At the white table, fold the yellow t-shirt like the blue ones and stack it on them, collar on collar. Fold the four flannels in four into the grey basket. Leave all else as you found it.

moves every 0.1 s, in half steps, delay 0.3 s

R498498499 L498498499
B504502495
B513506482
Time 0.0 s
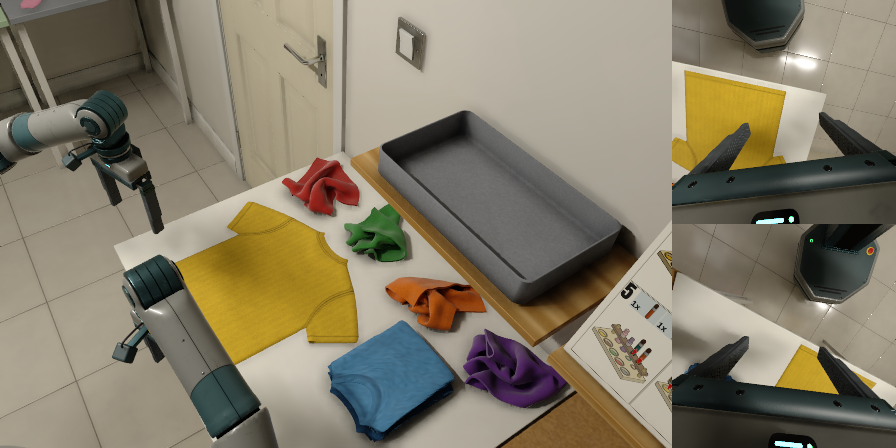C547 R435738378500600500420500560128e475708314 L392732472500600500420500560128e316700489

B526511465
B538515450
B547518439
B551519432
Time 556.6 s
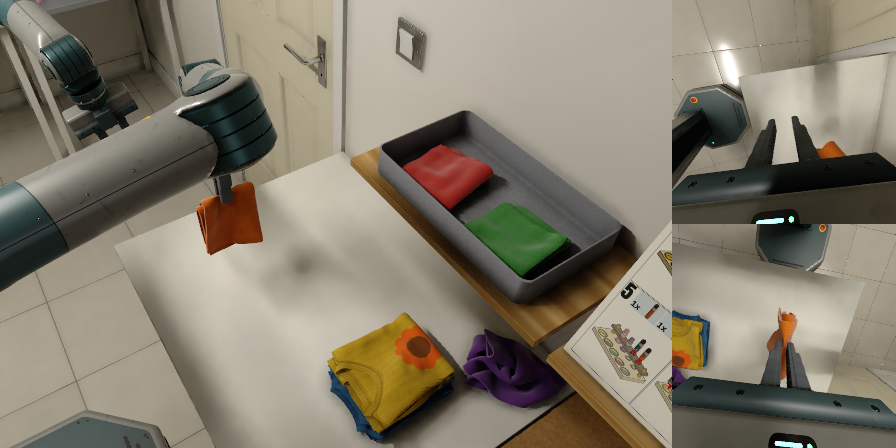C547 R444706463500600499442500582009e467605388 L393707488523597503582479554029e315635542

R499454496e499460504 L499454496e502456499
R499460496e499462504 L501460498e502458499
R499474498e500474506 L499474498e502470499
Re500492506
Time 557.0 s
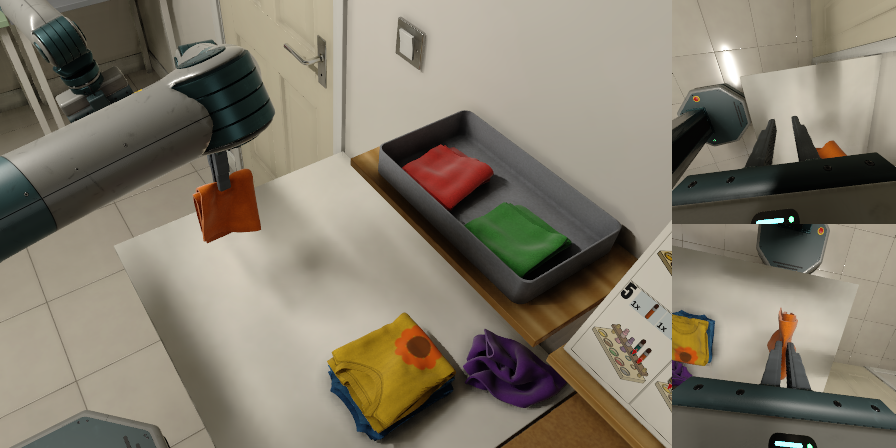C547 R444697463500600499442500582009e467596388 L393699488523597503582479553029e315626542

hold
hold
R499496496
hold
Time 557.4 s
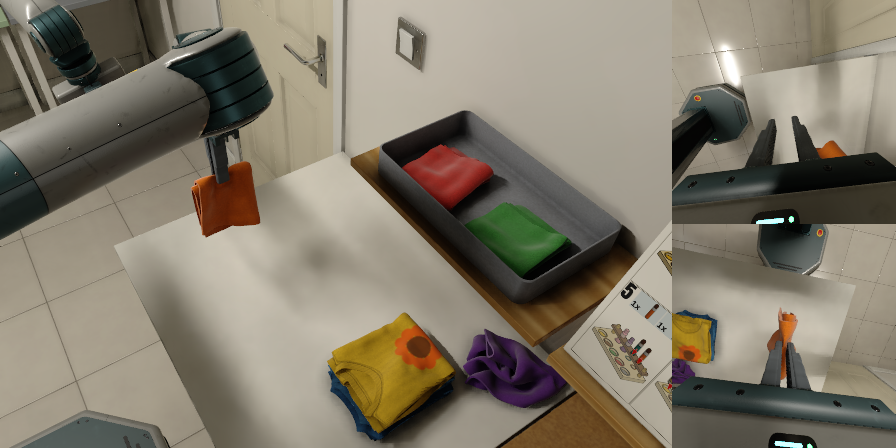C547 R444696463500600499442500582009e467593389 L393697488523597503582479554029e315623542

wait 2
B505497500
B515491500
B528483501
B538477501
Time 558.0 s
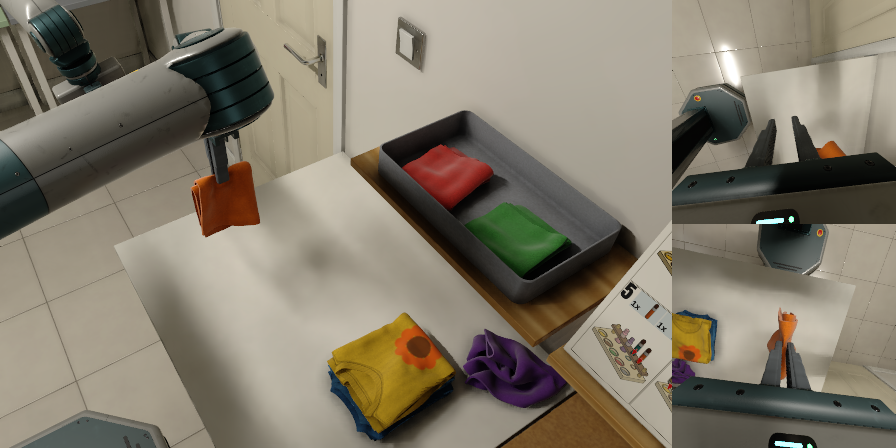C547 R444695463500600499442500582009e467593389 L393696488523597503582479553029e316623542

B544473501
B546472501
B544474501
B538477501
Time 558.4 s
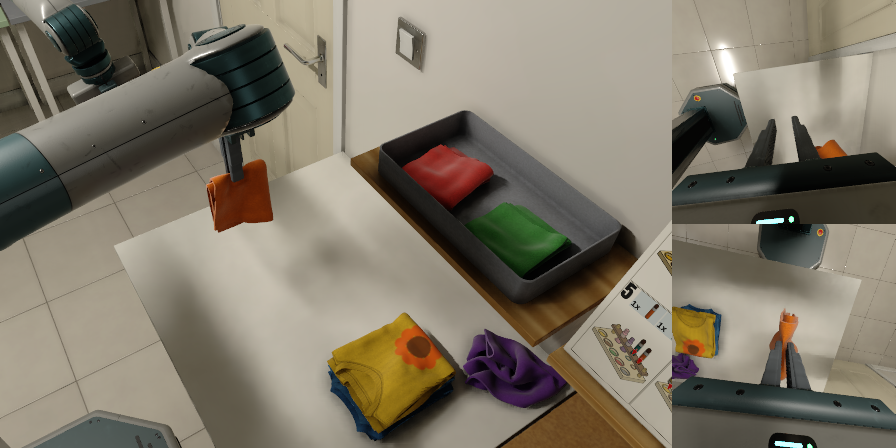C547 R457695464500600499442501582009e484593389 L407696489523597503582479554029e332623542

B529483501
B517489501
hold
hold
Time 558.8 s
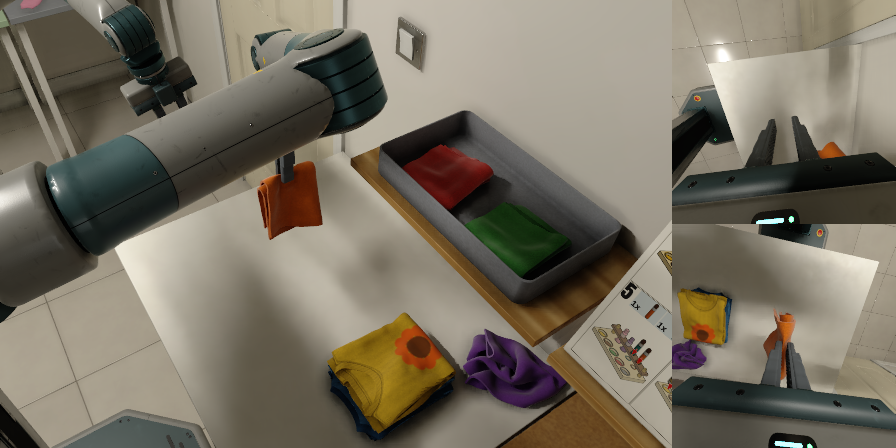C547 R480696465499600499442500581009e502592391 L429697490522597503582480554029e349622543

hold
hold
hold
L507500496
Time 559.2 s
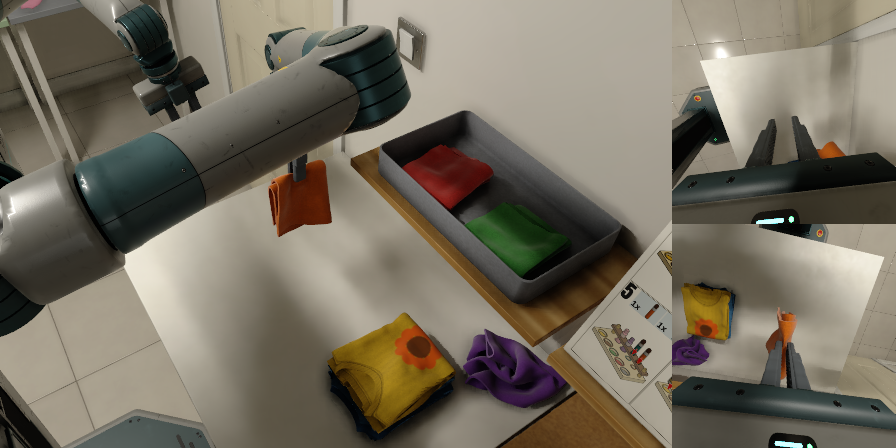C547 R480695464500600499442500581009e504592391 L429696489523597503582479554029e351622543

hold
hold
hold
hold
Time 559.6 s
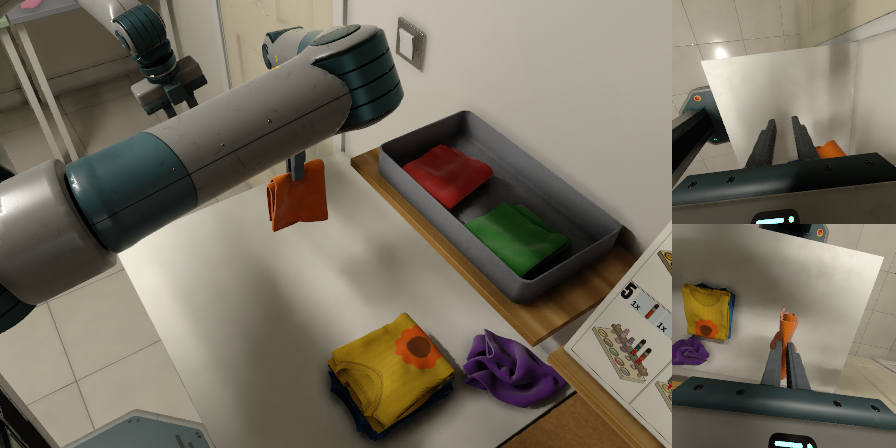C547 R481696465499600499442500581009e504593390 L430697489523597503582480554029e352623543

hold
hold
hold
R501482487500502500500
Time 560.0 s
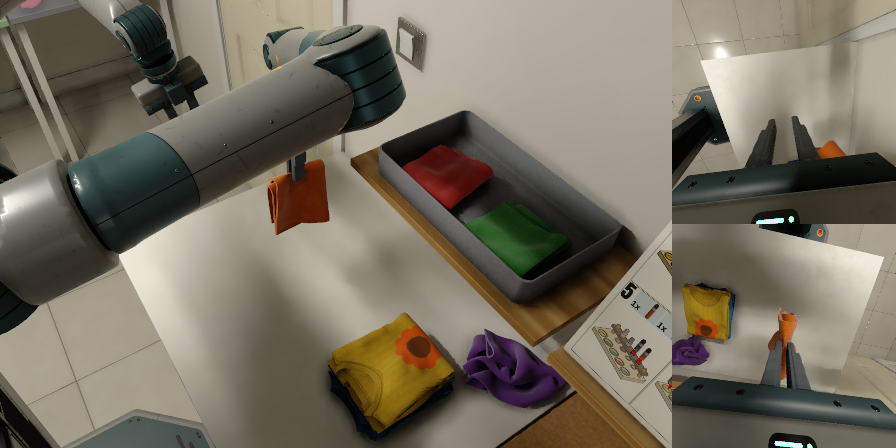C547 R480695465500600499442500581009e504593391 L430696489523597503582479554029e351622543

R498466478502504499500
R498450469502506499500
R501444465502508499500
R502442462500510500500
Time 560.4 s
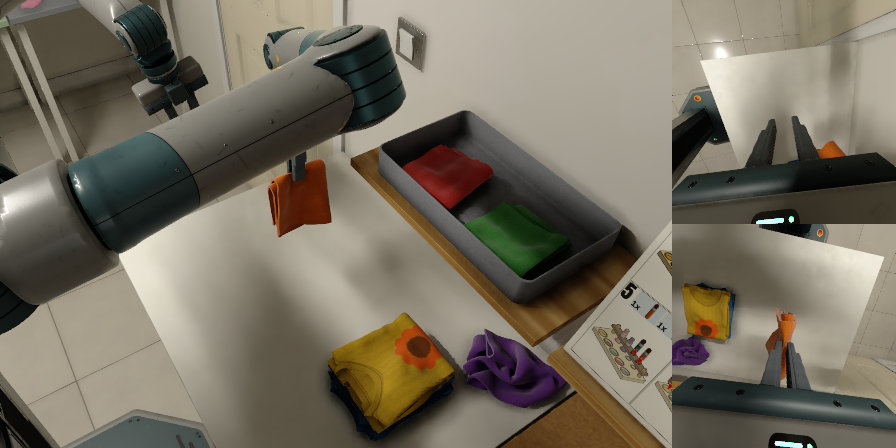C547 R481694464500600499443500582009e504591389 L430697489523597503582479554029e351623543

R506440461499510498500
R508438461499510498500
R512434460499510498500
R513432457500510500500e506456455
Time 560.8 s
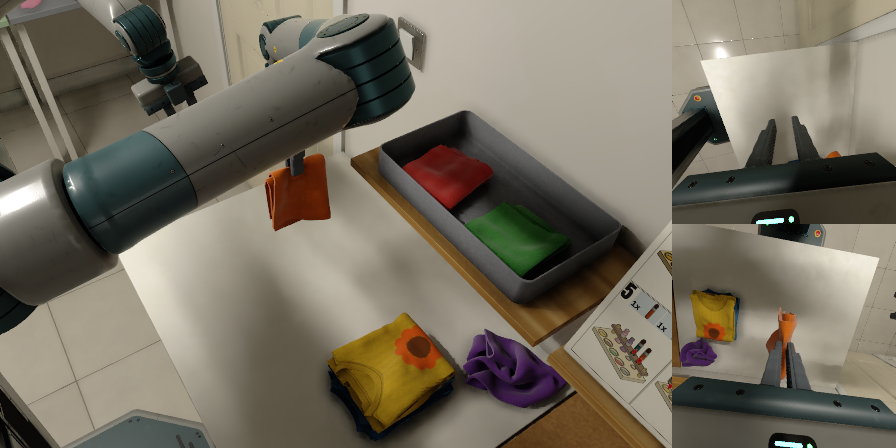C547 R481684458500600500447500585009e506584383 L430696489523597503582479554029e351623543

R515430457500512500500e504452453
R517430454500512500500
R521428453499512498500
R524428452501512498500
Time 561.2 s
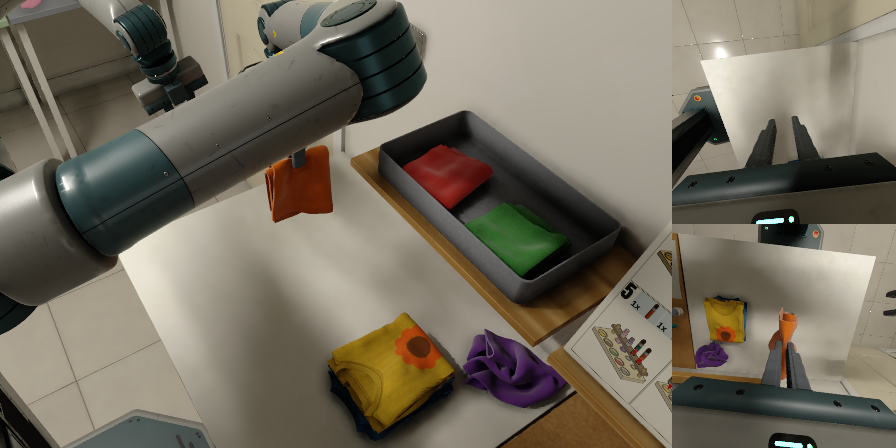C547 R483673452501600501451500587009e507576375 L430696489523597503582479554029e351623543

R528426451501514498500
R529428447502514499500
R531426446499516498500
R537426446499518498500e495460437
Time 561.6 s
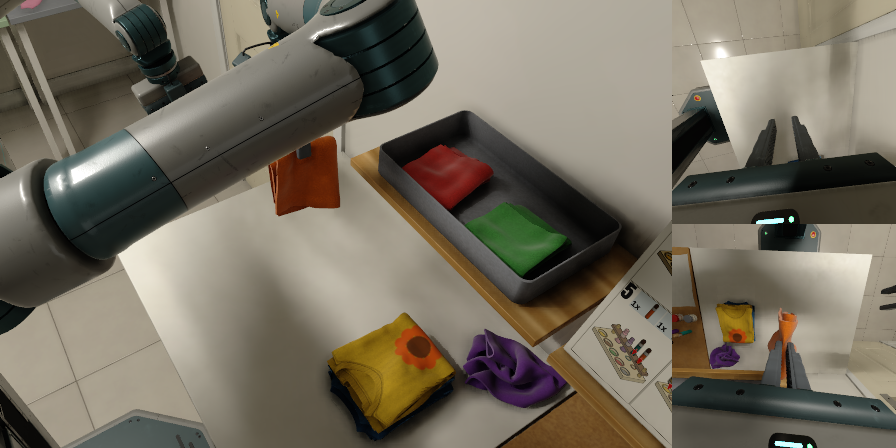C547 R487662445503600501458500591009e508569365 L430696489523597503582479554029e351622543

R546424446501520496500
R561422448500524494500
R572418452500524492500
R586418456500526492500
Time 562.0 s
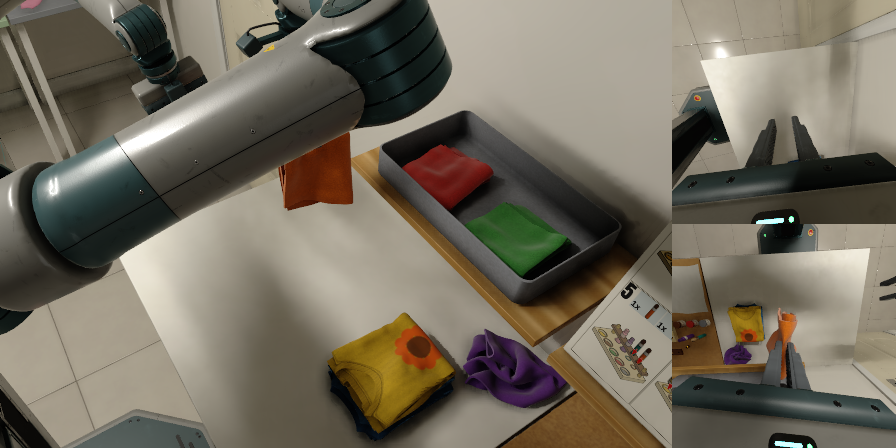C547 R493650436504600502467500594009e507562354 L430696489523597503582479554029e351623543

R595422460502526491500
R600430463502528491500e493480460
R602440462502528491500e494484469
R596454466504528491500
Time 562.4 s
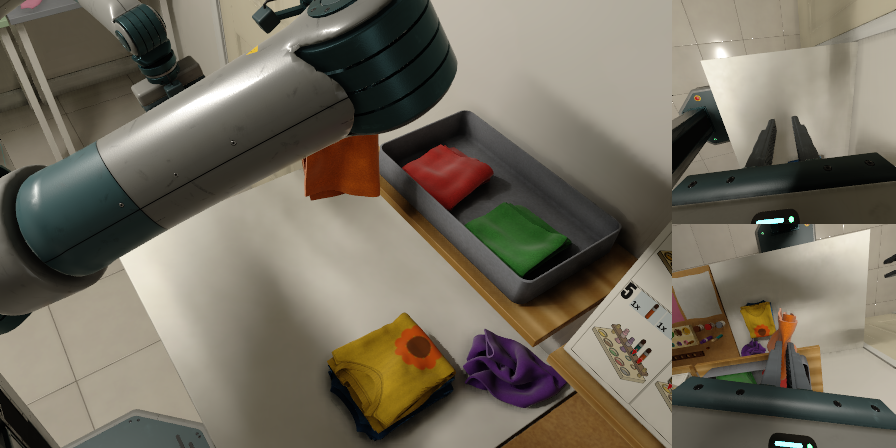C547 R506637429508600501481500598009e506557344 L430696489523597503582479554029e351623543

R591470467506528490500
R583486471511528489500
R578494473516526490500
R576498473520526488500
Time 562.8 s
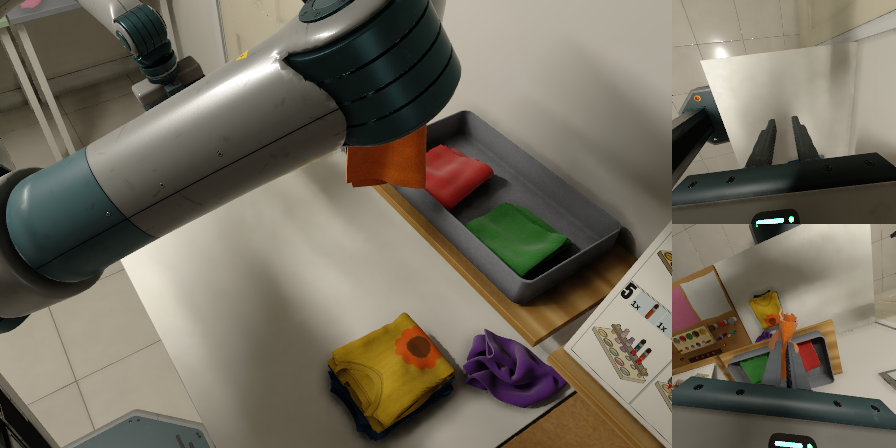C547 R523628424512599501496499600009e506555338 L430696489523597503582479554029e351623543

R574500474522526488500
R572500474524528487500e505516451
R568502476524528487500e504516453
R567502478524526487500e503516458
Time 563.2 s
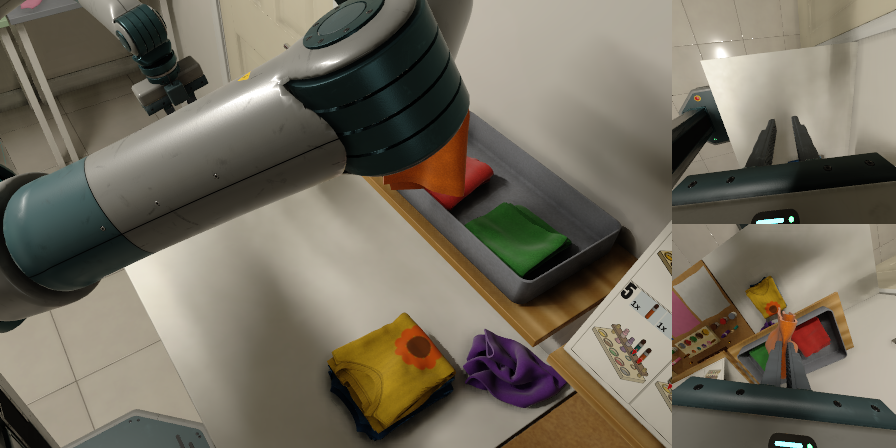C547 R534628420518598507510491599009e507558330 L430696489523597503582479554029e351622543

R563504481522526490500
R562502483522526490500
R560504486522526490500
R558504486522526488500
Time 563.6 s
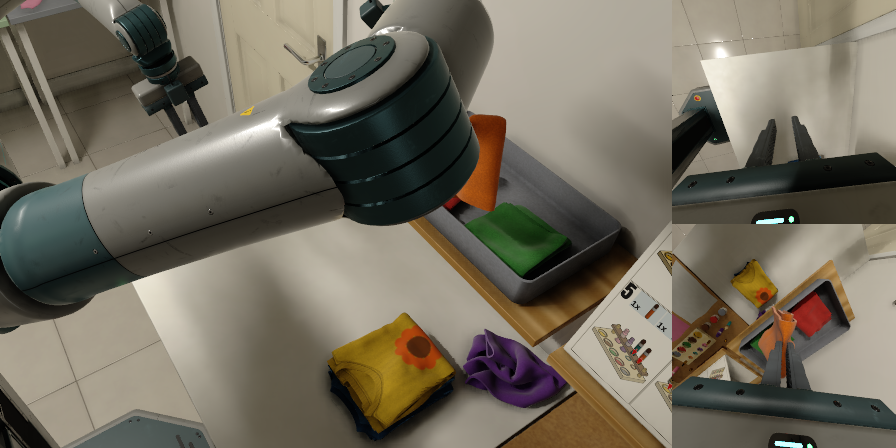C547 R546629416526595516524477594008e507560322 L430696489523597503582479554029e351623543

R555504489522524488500
R550502493522524490500
R547502498520524490500
R546504500522522490500
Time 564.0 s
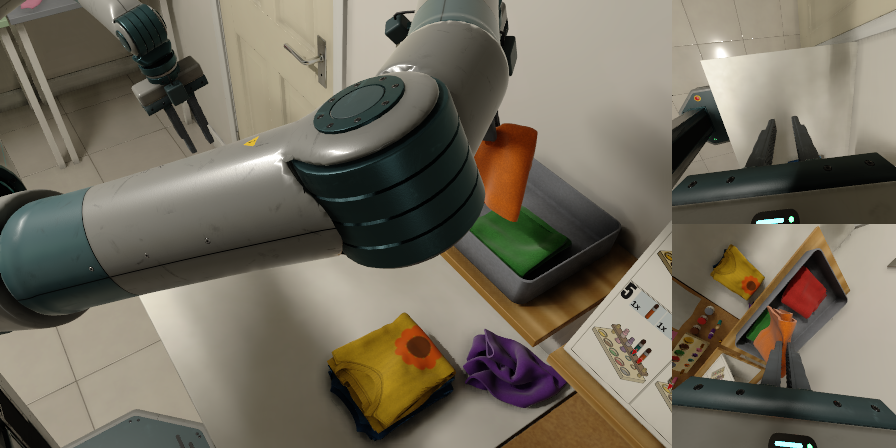C547 R557630414535591523536465586008e508564316 L430696489523597503582479554029e351623543

R544506503523520492500
R540508504523518492500
R538508504523518492500e506518492
R536510503523518492500e506516492
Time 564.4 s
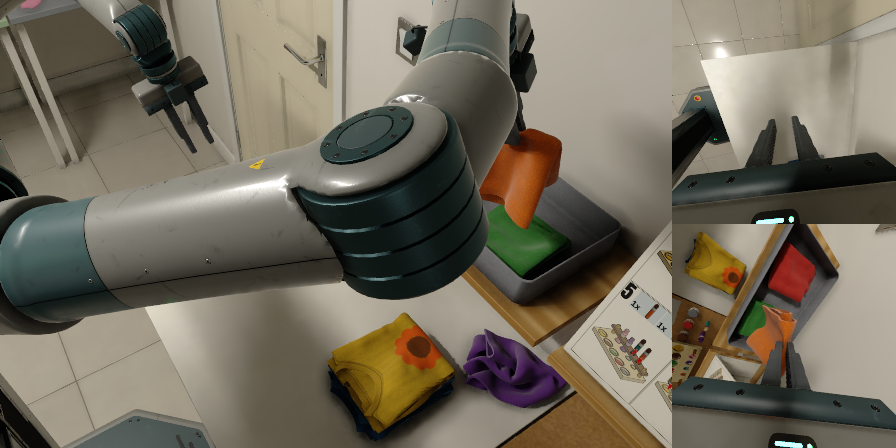C547 R566631414544585529545451575008e509567313 L430696489523597503582479554029e351623543

R534512503523516492500
R532512504521516492500
R530512504519516493500
R531510506519516493500
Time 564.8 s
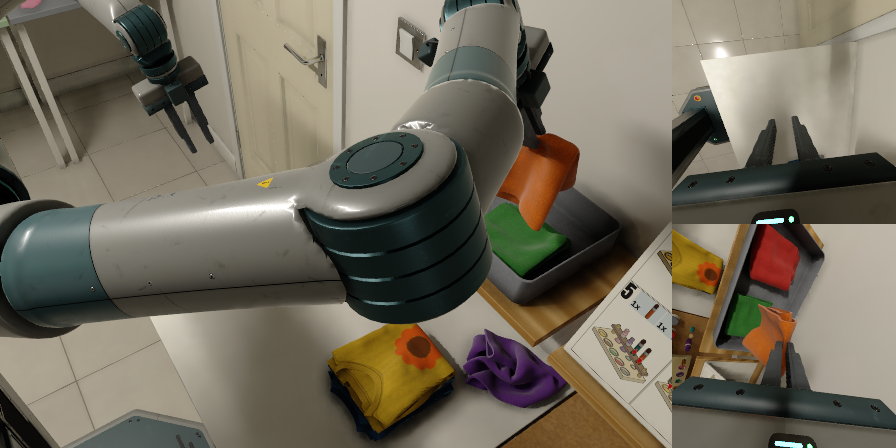C547 R572632415550580534549442565008e510570311 L430696489523597503582479554029e351622543

R529510507519514495500
R524512506519512495500
R522510506517512493500
R520510505515512494500
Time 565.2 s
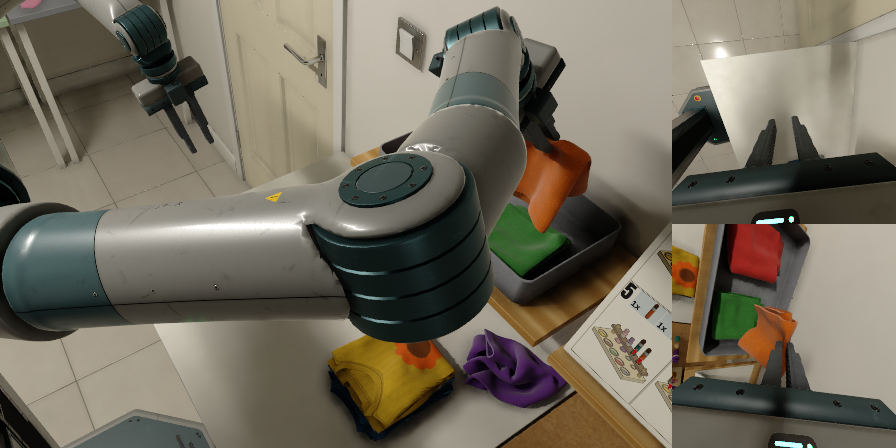C547 R578635416556573538553433552007e511573311 L430696489523597503582479554029e351622543

R519508507515512494500
R517508508515510494500
R514510507513510494500
R509506504
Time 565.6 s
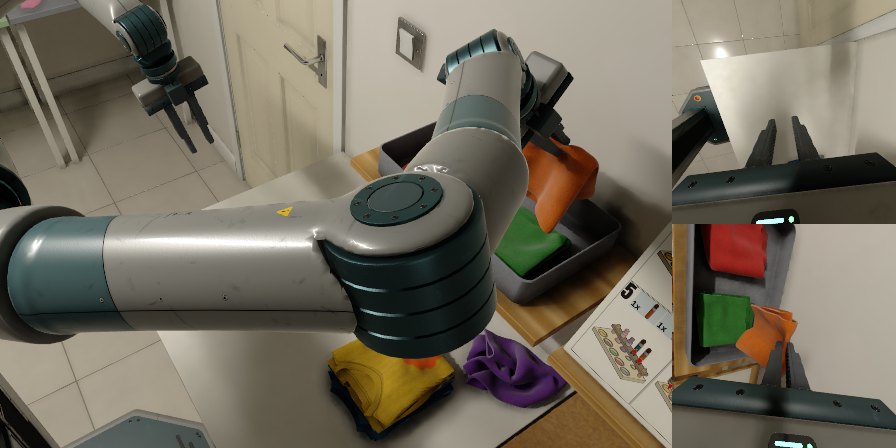C547 R582637417561568540554427542007e512577310 L430696489523597503582479554029e351622543

R504502501506504498500
hold
R498496499
hold
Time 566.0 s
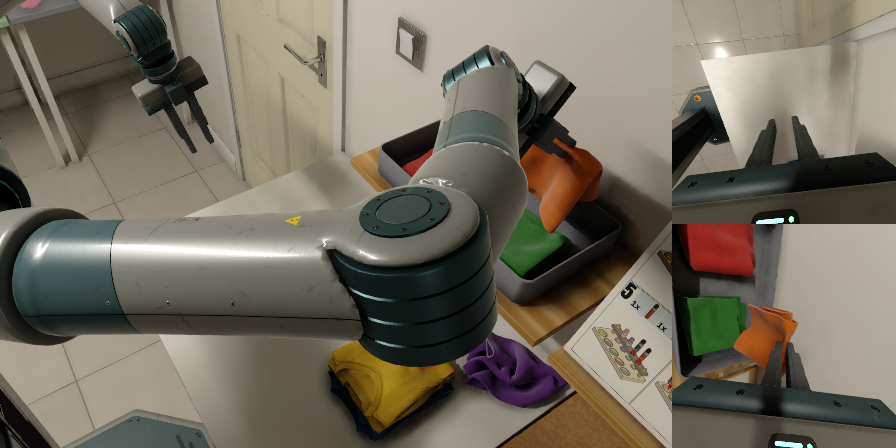C547 R584639418564565541554424536007e513579311 L430696489523597503582479554029e351622543

hold
hold
hold
hold
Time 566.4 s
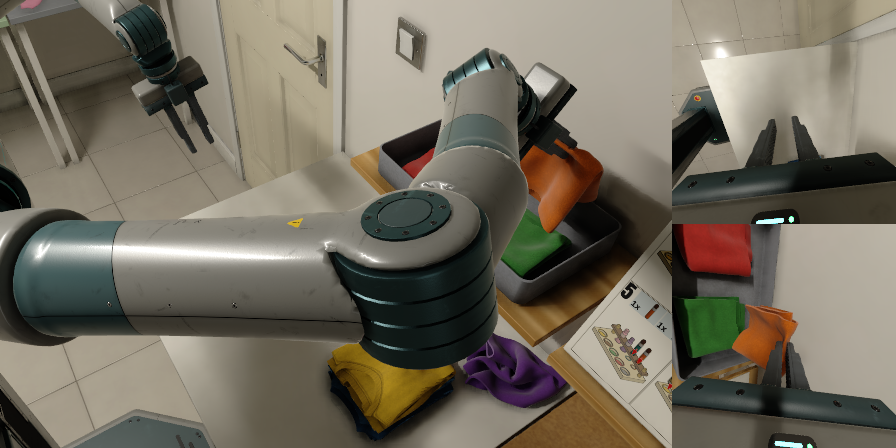C547 R584639418564564542554424535007e513580311 L430696489523597503582479554029e351622543

hold
hold
hold
hold
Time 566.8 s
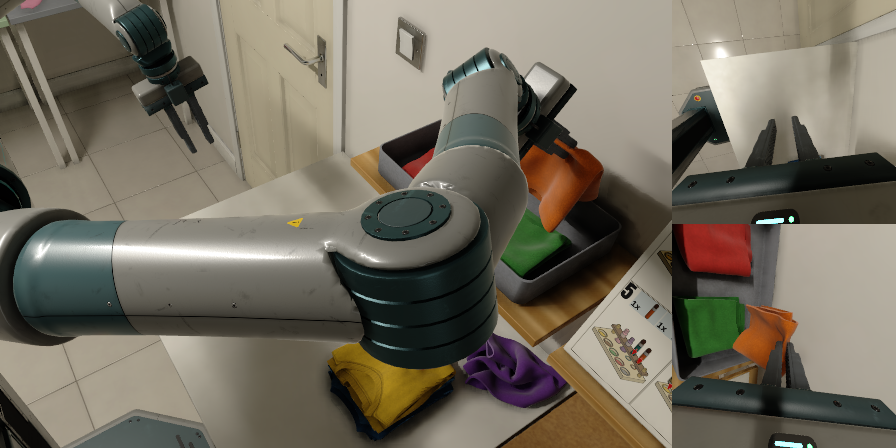C547 R584639418564564542554424535007e513580311 L430696489523597503582479554029e351622543

hold
R503498503
R509500510501500498500
R516504514e505500528
R519506516
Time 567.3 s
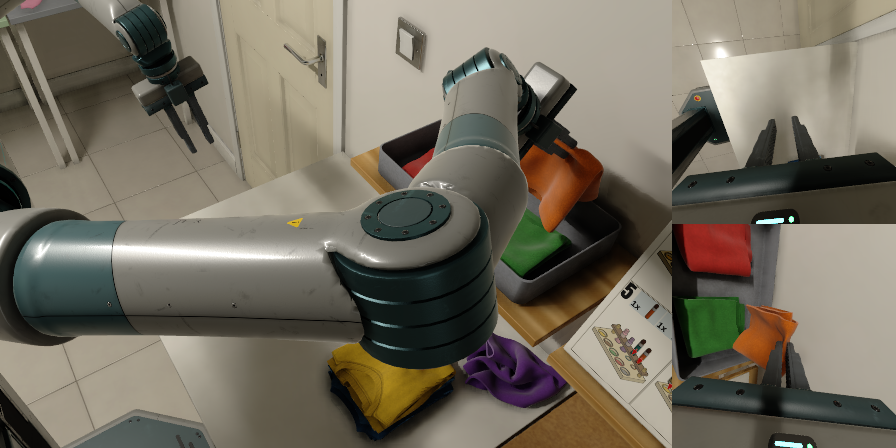C547 R584639418564564542554424535007e513580311 L430696489523597503582479554029e351622543

R521508515501500498500
R521510517503500495500
R523514517
R525518516503502495500
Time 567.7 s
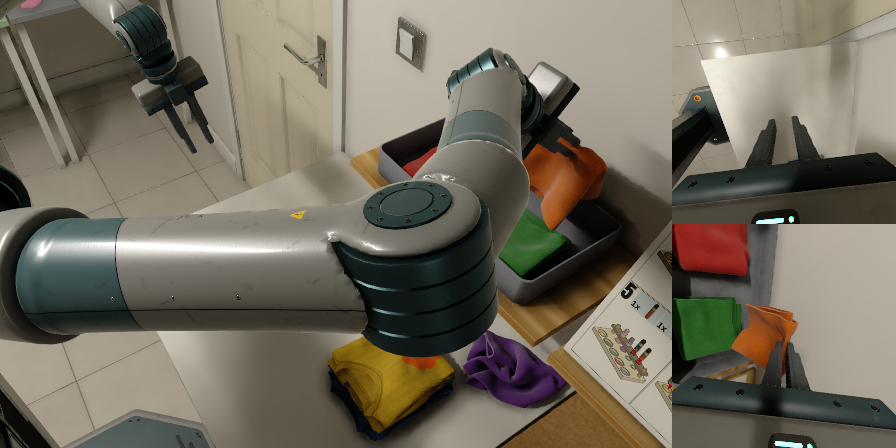C547 R588640421565564542554423535007e514580314 L430696489523597503582479554029e351623543

R525522516
R526526518503500495500
R523530517
R518534512503500497500
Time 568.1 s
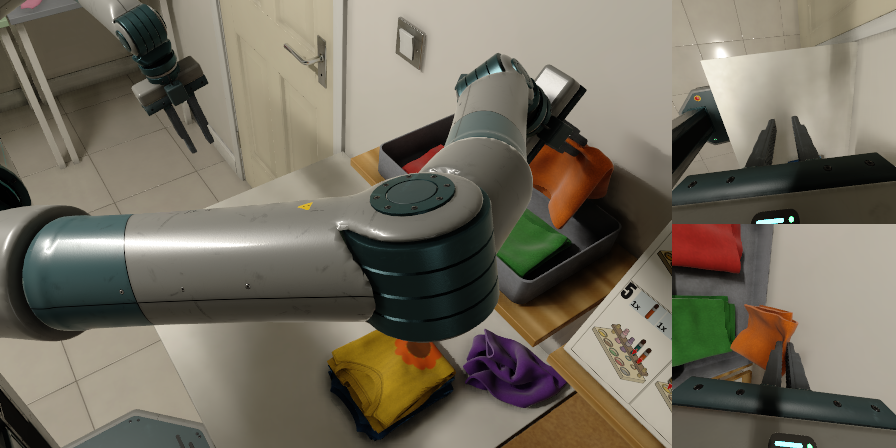C547 R592643424566562542552422534007e515582318 L430696489523597503582479554029e351623543

R504534501502500499500
R487530491501500502500
R472520481497500503500
R462510475495500505500e496492486
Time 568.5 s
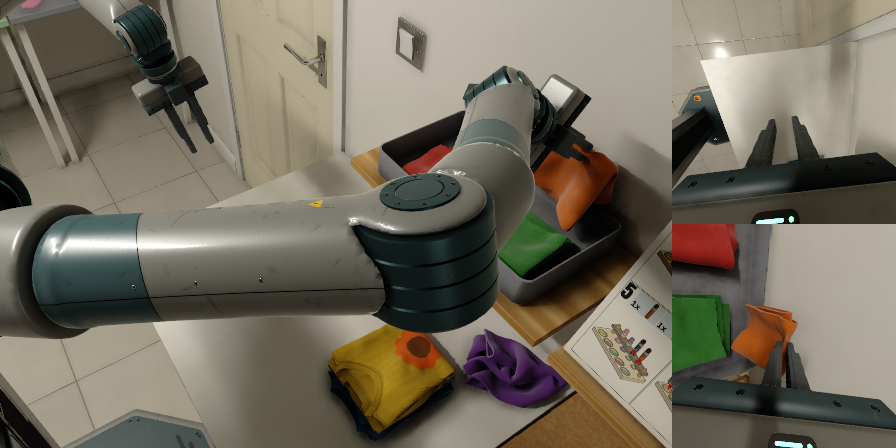C547 R596648427567561543551421533007e517587321 L430696489523597503582479554029e351623543

R459504472496500507500e494482485
R457502472496500509500e494482485
R458504474494500510500e494486485
R460504475494500510500e495488489
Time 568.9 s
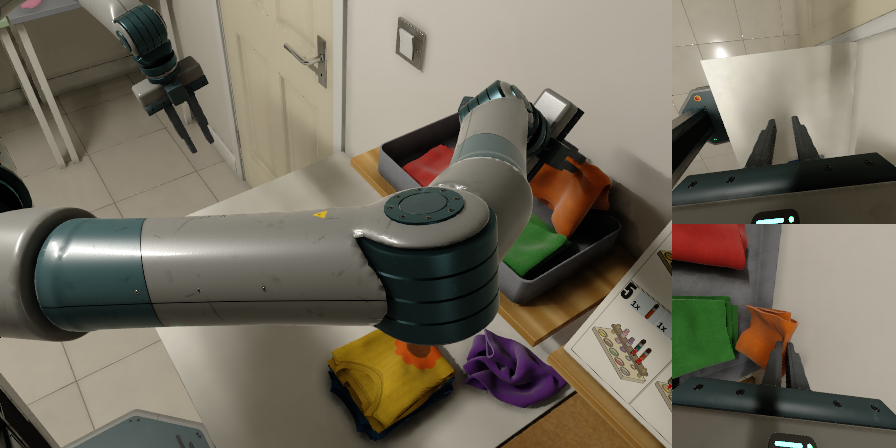C547 R592652424565563542553422535007e516586318 L430696489523597503582479554029e351623543

R465508476492500510500e496490493
R465510476493500512500e497490495
R468512480493500512500e498492499
R470514481492500510500e500498500
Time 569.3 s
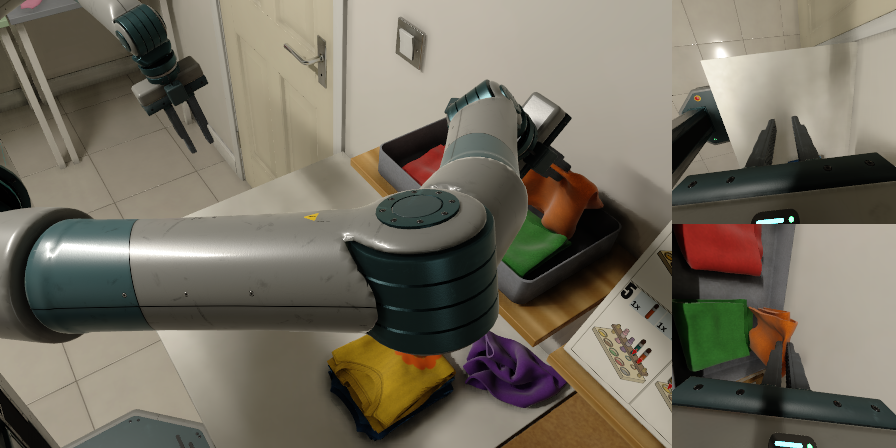C547 R585653420562568540557426537007e515584315 L430696489523597503582479554029e351623543

R475514484494500508500
R477512485494500508500
R485508490
R490502494497500505500
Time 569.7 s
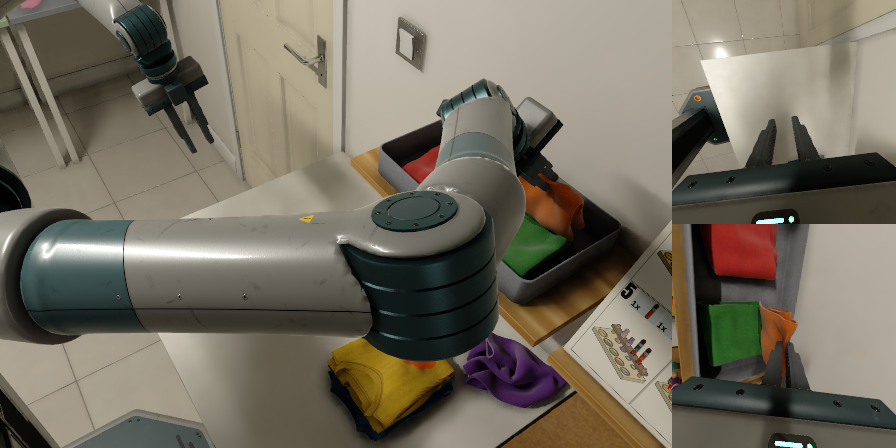C547 R580655417557573537561431540007e515583313 L430696489523597503582479554029e351622543

hold
hold
hold
R492504494499500502500
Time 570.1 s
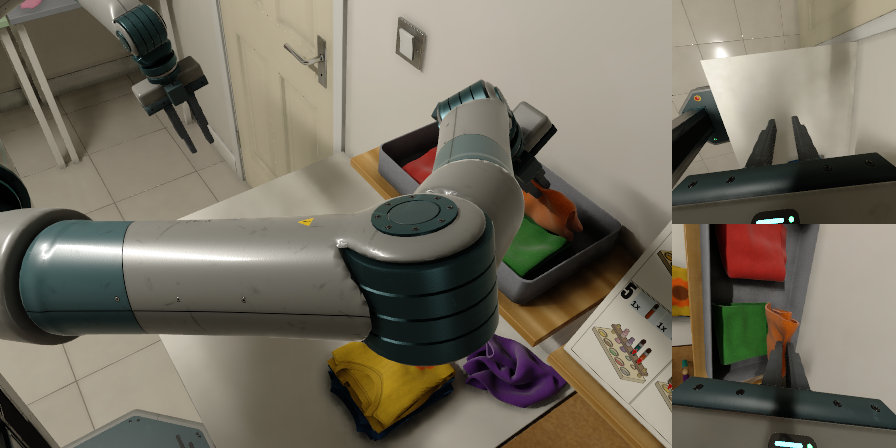C547 R578656415555575536563434541007e514583313 L430696489523597503582479554029e351622543

R487510489497500505500
R479518485496502507500
R474522482494502510500
R470526481493500512500
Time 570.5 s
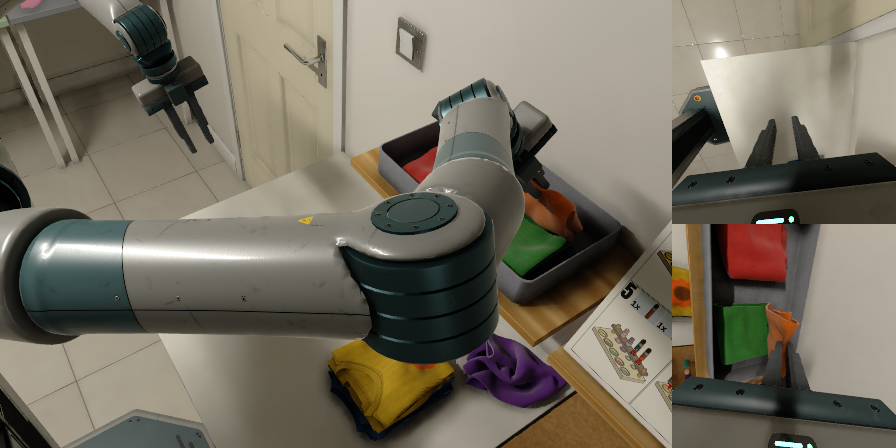C547 R578657415554576535564435542007e514583313 L430696489523597503582479554029e351622543

R468530480492500515500
R467532478490500515500
R467534478488500516500
R470534479488500518500
